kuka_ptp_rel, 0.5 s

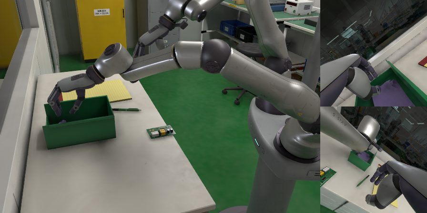R joints -34 28 97 -41 35 38, 551 -14 179, -1 0 -100, 94 34 -1, 38, tips 16 25 137, 25 79 138, 5 79 138, -14 79 134. L joints -10 57 62 -84 34 82, 814 196 96, 29 8 -95, -90 -30 -30, 25, tips 17 -31 137, 24 -72 138, 5 -72 138, -14 -73 134. Camera 444 987 568, 6 -87 -49, -100 -7 0

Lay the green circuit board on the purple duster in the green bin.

R: GRIP(37.8)
L: PTP_REL {A1 -2.49, A2 -4.37, A3 0.34, A4 12.18, A5 1.66, A6 -11.24}
L: GRIP(41.9)
L: SET_thumb({thumb_x 0.0, thumb_y 3.8, thumb_z 0.0})
L: SET_index({index_x 0.5, index_y -3.8, index_z 0.0})
L: SET_middle({middle_x 0.0, middle_y -3.7, middle_z 0.0})
L: SET_ring({ring_x -0.5, ring_y -3.3, ring_z 0.0})
